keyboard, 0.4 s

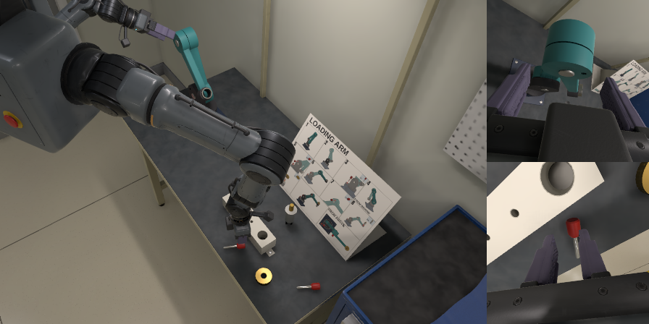R -10 1195 630, 1 100 2, 17 2 -99, 29. L -281 864 1265, 81 57 13, 48 -53 -70, 94. Base. Camera 1264, 0 79 62, 100 0 0

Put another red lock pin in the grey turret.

R> d4 f16 s7 k1 e1
